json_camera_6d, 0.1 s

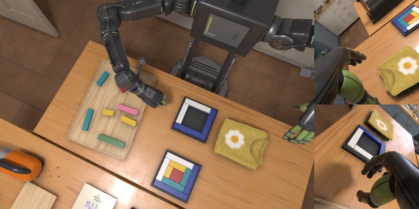R -3 -24 977, 8 24 97, 90 39 -17, 34, tips 15 22 124, 24 71 125, 6 72 125, -10 40 66, -21 39 60. L 461 61 729, 1 26 97, 41 -88 23, 96, tips 15 12 123, 21 -106 124, 4 -106 125, -13 -107 122, -28 -104 102. Base. Camera 1014, -1 -26 -96
{"right": {"position": [-0.003, -0.024, 0.977], "rotation": [0.422, -0.887, 0.189, 0.903, 0.392, -0.173], "gripper": 0.034, "thumb": [0.015, 0.022, 0.124], "index": [0.024, 0.071, 0.125], "middle": [0.006, 0.072, 0.125], "ring": [-0.010, 0.040, 0.066], "little": [-0.021, 0.039, 0.060]}, "left": {"position": [0.461, 0.061, 0.729], "rotation": [-0.911, -0.396, 0.113, 0.412, -0.881, 0.235], "gripper": 0.096, "thumb": [0.015, 0.012, 0.123], "index": [0.021, -0.106, 0.124], "middle": [0.004, -0.106, 0.125], "ring": [-0.013, -0.107, 0.122], "little": [-0.028, -0.104, 0.102]}, "base": [0.000, 0.000, 0.000]}

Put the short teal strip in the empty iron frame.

{"right": {"position": [-0.040, -0.040, 0.982], "rotation": [0.438, -0.879, 0.190, 0.896, 0.410, -0.168], "gripper": 0.035, "thumb": [0.014, 0.022, 0.124], "index": [0.024, 0.072, 0.125], "middle": [0.006, 0.072, 0.125], "ring": [-0.010, 0.040, 0.066], "little": [-0.021, 0.039, 0.060]}, "left": {"position": [0.462, 0.061, 0.729], "rotation": [-0.911, -0.396, 0.114, 0.412, -0.880, 0.235], "gripper": 0.096, "thumb": [0.015, 0.012, 0.123], "index": [0.021, -0.106, 0.124], "middle": [0.004, -0.106, 0.125], "ring": [-0.013, -0.107, 0.122], "little": [-0.028, -0.104, 0.102]}, "base": [0.000, 0.000, 0.000]}
